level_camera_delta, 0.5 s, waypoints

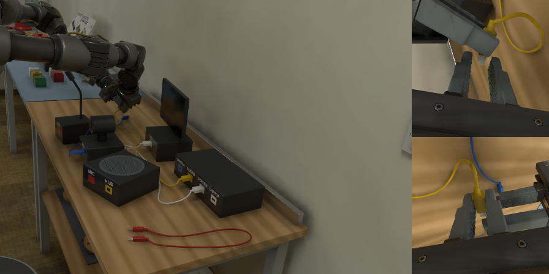R -256 530 1496, -20 82 53, -73 -49 48, 14. L -247 528 1526, 73 50 -47, -42 86 28, 22. Base. Camera 635, 4 38 92, 99 -12 0

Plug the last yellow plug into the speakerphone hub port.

R502499489500500500486 L494491504500500500499 B500500501
